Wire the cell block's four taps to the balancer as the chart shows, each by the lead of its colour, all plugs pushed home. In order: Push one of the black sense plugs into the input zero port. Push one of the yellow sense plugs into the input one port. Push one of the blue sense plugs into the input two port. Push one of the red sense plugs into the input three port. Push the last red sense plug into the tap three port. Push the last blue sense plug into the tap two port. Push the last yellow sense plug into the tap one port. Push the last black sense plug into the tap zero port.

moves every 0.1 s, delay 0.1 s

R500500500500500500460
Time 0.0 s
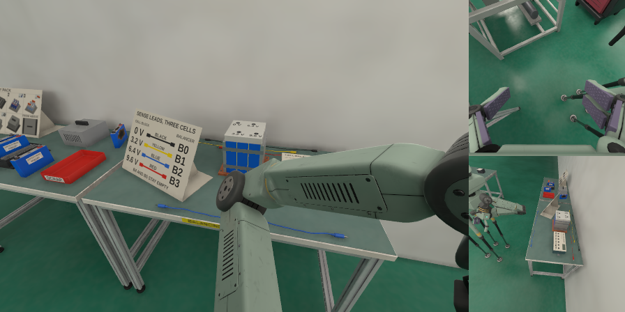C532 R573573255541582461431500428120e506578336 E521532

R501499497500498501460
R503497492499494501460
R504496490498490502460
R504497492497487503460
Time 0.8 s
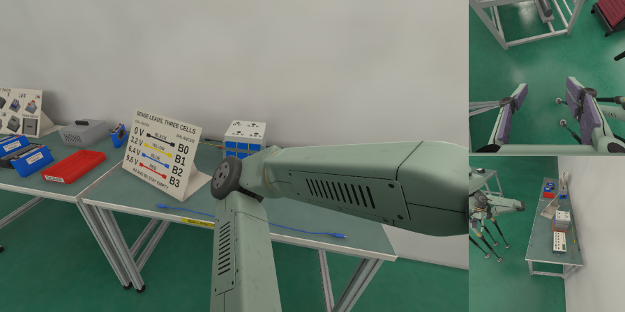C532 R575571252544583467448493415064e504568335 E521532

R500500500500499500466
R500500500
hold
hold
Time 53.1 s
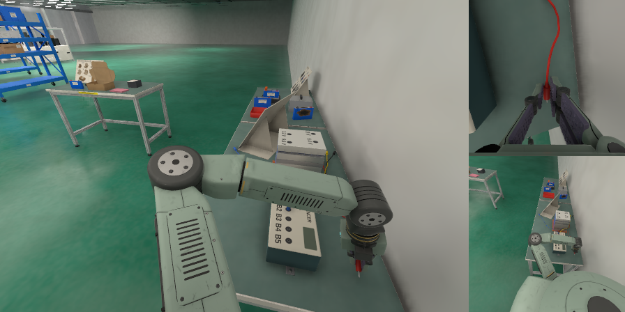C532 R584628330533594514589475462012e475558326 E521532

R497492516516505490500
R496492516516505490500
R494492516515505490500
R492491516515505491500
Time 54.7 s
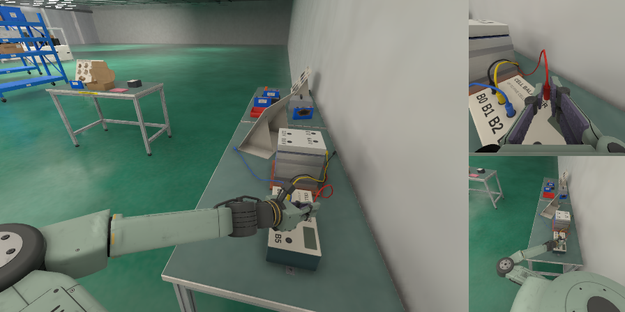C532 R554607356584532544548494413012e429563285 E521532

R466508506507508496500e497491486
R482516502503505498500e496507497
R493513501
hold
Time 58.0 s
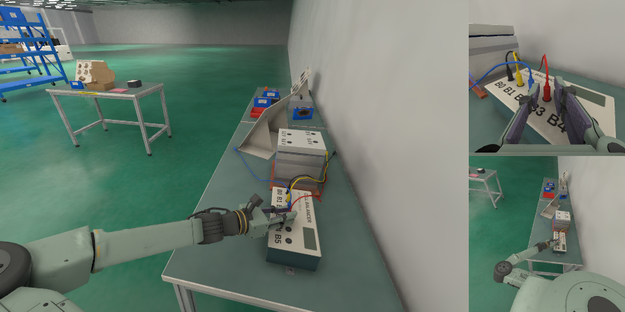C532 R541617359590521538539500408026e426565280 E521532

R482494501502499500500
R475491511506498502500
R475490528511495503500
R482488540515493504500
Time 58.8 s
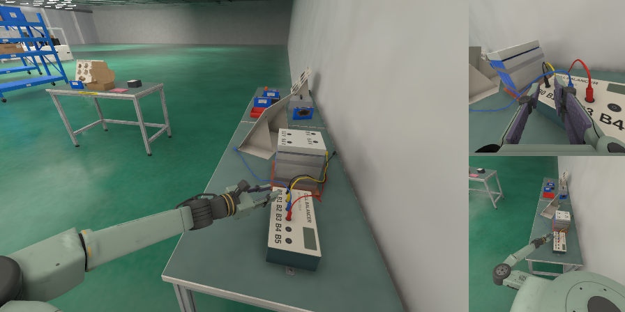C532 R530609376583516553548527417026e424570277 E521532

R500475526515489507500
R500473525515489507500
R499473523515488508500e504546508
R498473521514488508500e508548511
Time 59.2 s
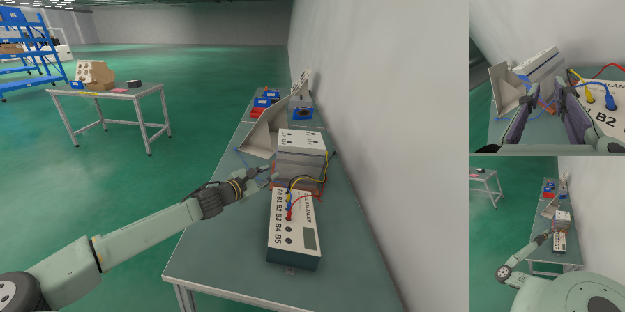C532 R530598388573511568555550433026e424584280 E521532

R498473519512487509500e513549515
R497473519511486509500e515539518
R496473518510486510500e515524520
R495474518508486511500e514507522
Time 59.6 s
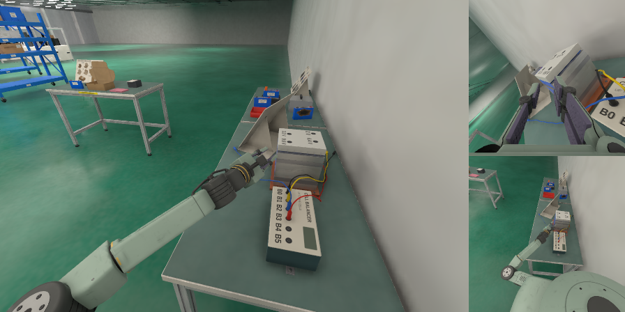C532 R529586396558506581558568454026e428600286 E521532

R493475518505485512500e512492523
R491479517502485512500e508477521
R490484515499486513500
R490488513497489512500
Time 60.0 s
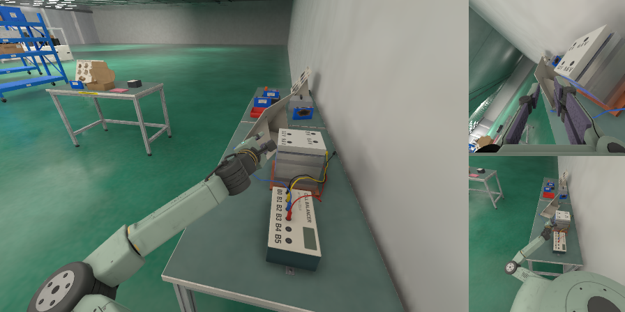C532 R525576404539508592552580471026e433597295 E521532

R491493510495492510500
R494498505496495506500
R497499502498498503500
hold
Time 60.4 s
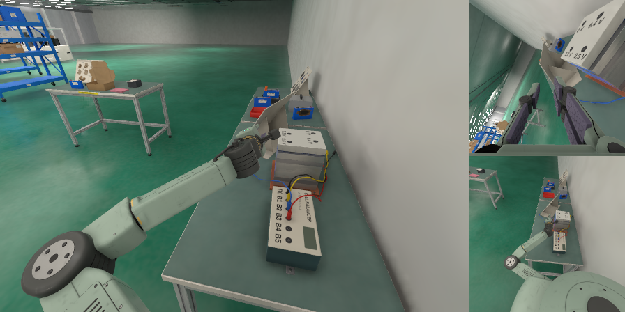C532 R522573408525517595543586473026e435583299 E521532

hold
hold
hold
B500502499
B500505497
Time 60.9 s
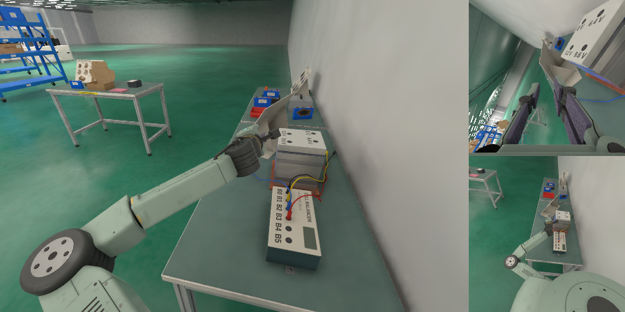C532 R522573408525518595543586473026e435583299 E521532

B500509494
B500512492
B500514491
B500517490
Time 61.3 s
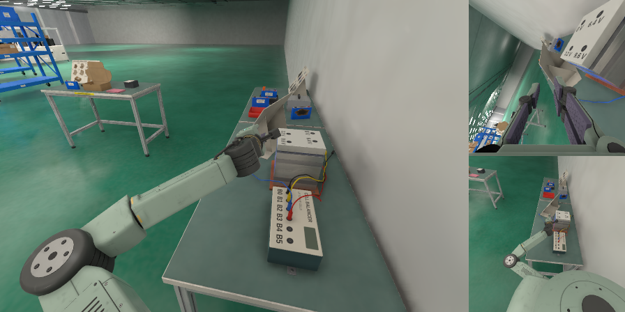C532 R522573408525518595543586473026e435583299 E521532

B500520488
B501523486
B501525484
B501527483
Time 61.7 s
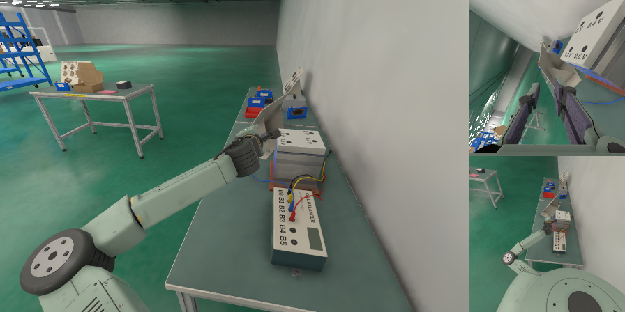C532 R522573408525518595543586473026e435583298 E521532

B500529481
B500532480
B500534478
B501535478
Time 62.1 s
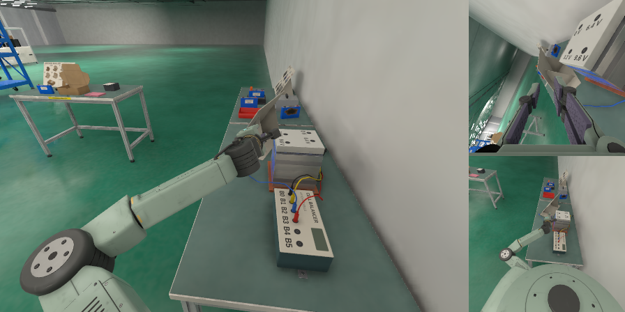C532 R522573408525518595543586473026e436583298 E521532

B501537477
B501539476
B501541474
B501543472
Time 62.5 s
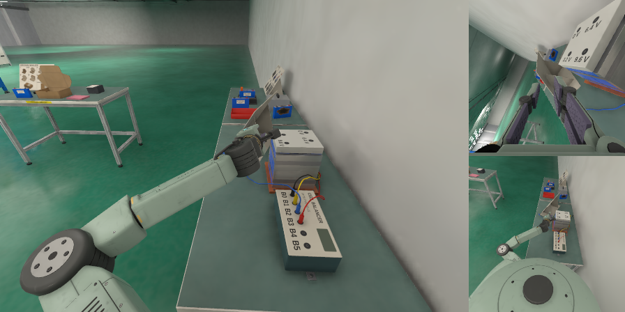C532 R522573408525518595543586473026e436583298 E521532

B501544472
B501544472
B502545471
B502546471
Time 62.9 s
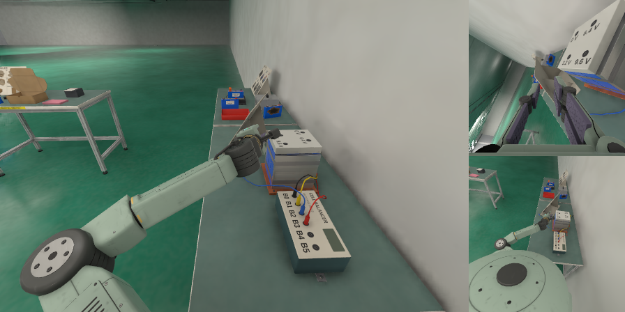C532 R522573408525518595543586473026e436583298 E521532

B501547471
B501547470
B501547470
B501546471
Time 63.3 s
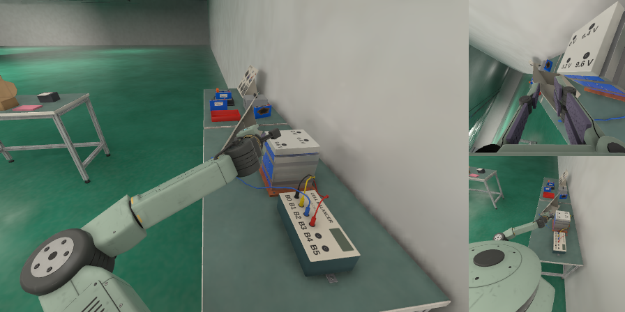C532 R522573409525518595543586473026e436583298 E521532

B501547471
B502547470
B502546471
B501546471
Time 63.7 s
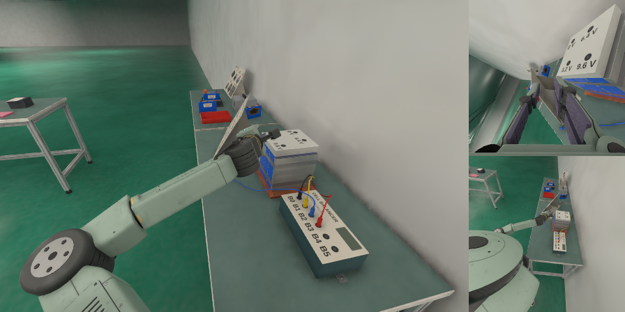C532 R522573408525518595543586473026e436583298 E521532

B501544472
B501542473
B501542473
B501540475
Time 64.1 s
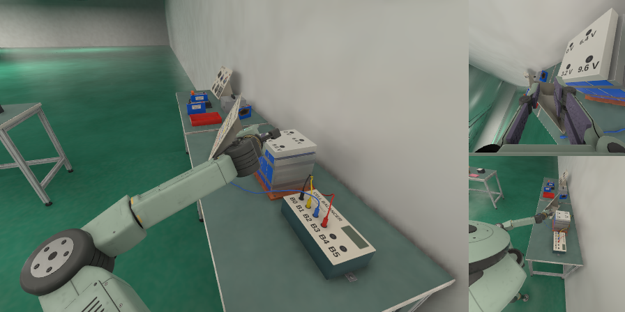C532 R522573408525518595543586473026e436583298 E521532

B501538476
B501537477
B501536477
B500533479
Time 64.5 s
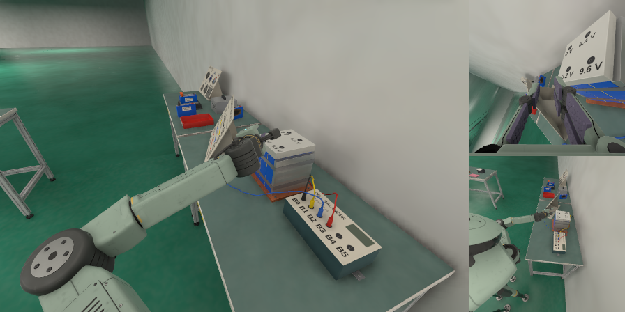C532 R522573408525518595543586473026e436583298 E521532

B500531480
B500529482
B501527483
B501524485
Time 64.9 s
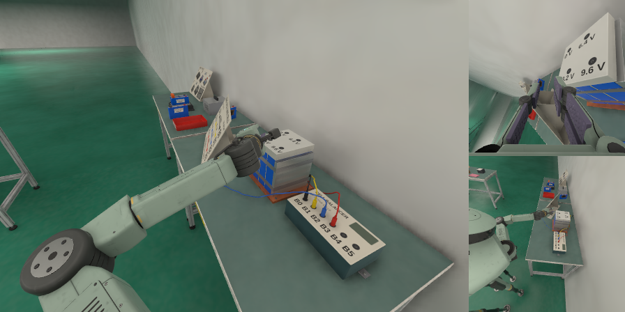C532 R522573408525518595543586473026e435583298 E521532

B500522486
B500519488
B500516490
B500513492
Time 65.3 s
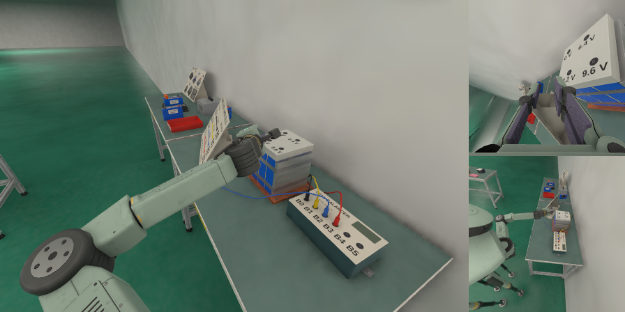C532 R522573409525518595543586473026e435583299 E521532

B500511493
B500508495
B500505497
hold
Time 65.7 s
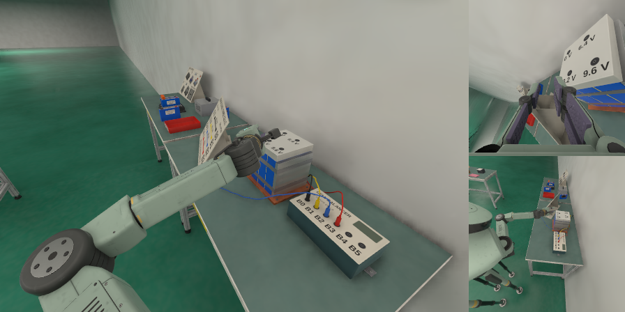C532 R522573408525518595543586473026e435583299 E521532

B501502498
B503505495
B505510492
B506515489
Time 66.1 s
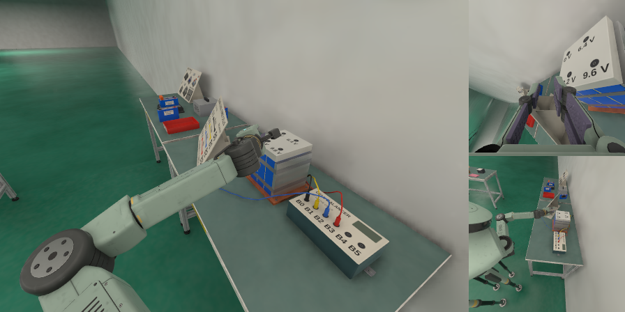C532 R522573408525518595543586473026e434583299 E521532

B508518486
B510522482
B512525479
B514529476
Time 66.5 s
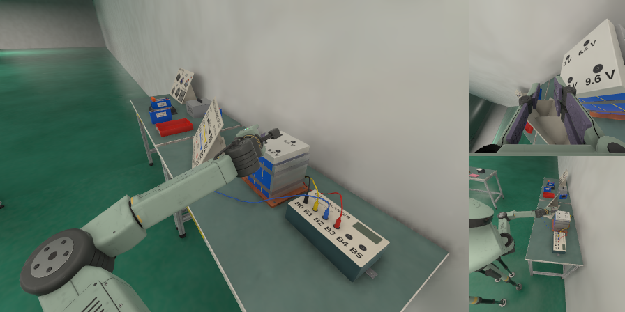C532 R522573408525518595543586473026e435583298 E521532

B515531474
B516534472
B517536470
B519539468
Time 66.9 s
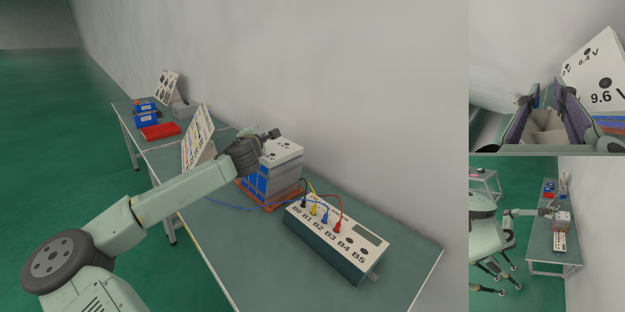C532 R522573408525518595543586473026e435583297 E521532

B520541467
B521543465
B521544464
B522545463
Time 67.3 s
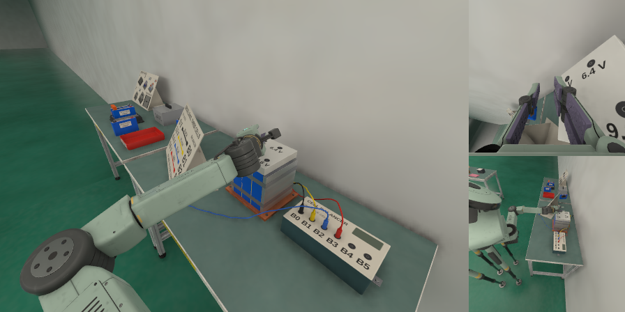C532 R522573409525518595543586473026e435583297 E521532

B522544463
B522544463
B522544464
B521544464
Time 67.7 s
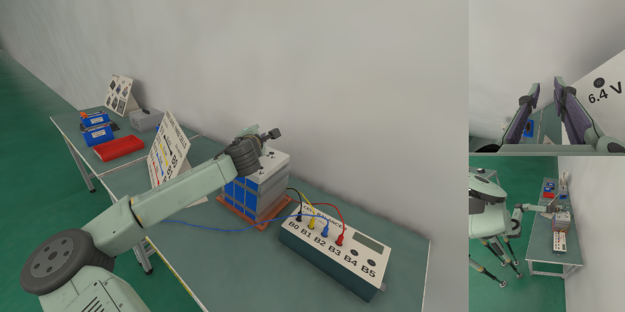C532 R522573408525518595543586473026e435583297 E521532

B521543465
B520542466
B520541466
B519538468
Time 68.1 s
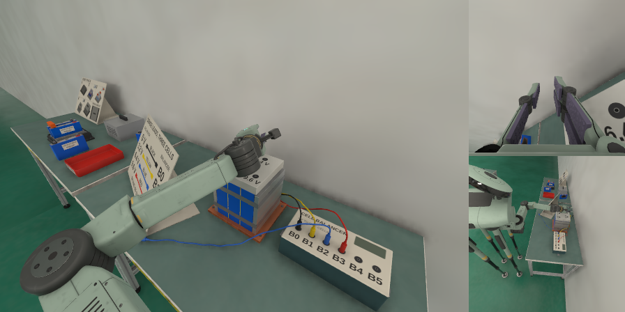C532 R522573408525518595543586473026e435583297 E521532

B518536470
B516534472
B514531475
B513527478
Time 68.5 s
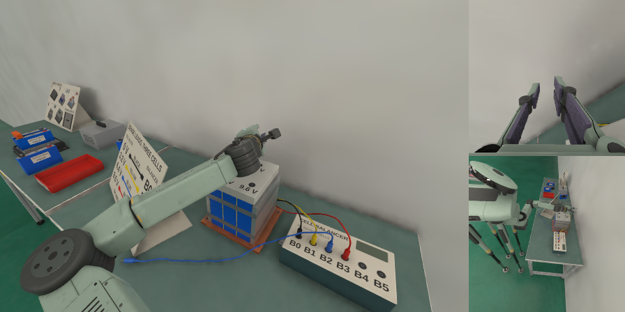C532 R522573408525518595543586473026e435582297 E521532

B512524480
B510520483
B507517486
B505513489
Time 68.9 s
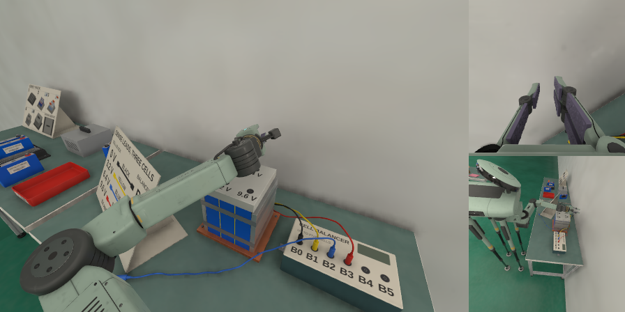C532 R522573408525518595543586473026e435582298 E521532

B504509493
B503504497
hold
hold
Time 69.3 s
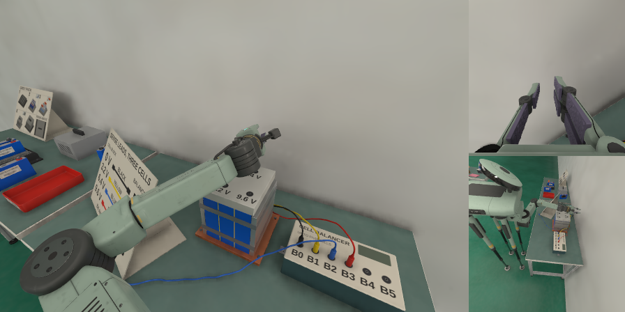C532 R522573408525518595543586473026e435583299 E521532

hold
hold
hold
R492504506497501503500
R484509512493503506500
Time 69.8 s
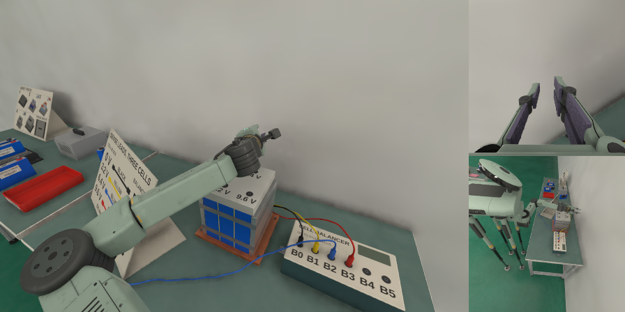C532 R522573408525518595543586473026e435583299 E521532

R477514515490504509500
R475518515488505510500
R475520513486505511500
R476519510486505511500
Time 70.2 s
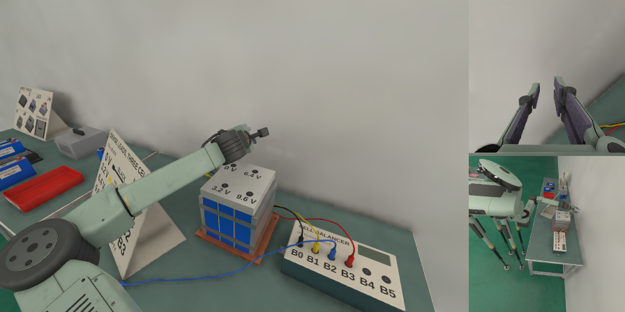C532 R513578414527533590531586459026e433571296 E521532

R479519507487506511500
R481519506487506511500
R483520505486505512500
R485519504486505512500
